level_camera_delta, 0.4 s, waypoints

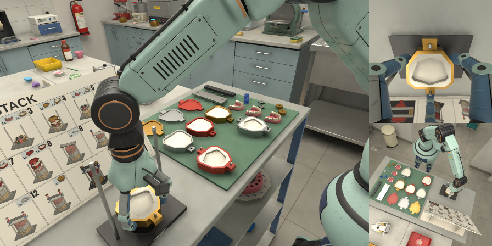R -120 419 333, 0 100 1, -96 0 -29, 93, tips 0 -49 146, 42 23 146, -58 33 147. Base. Camera 476, -3 53 84, 100 5 0

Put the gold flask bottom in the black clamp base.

R500510500500500500485t500530493i456480482m549474491 B500500500
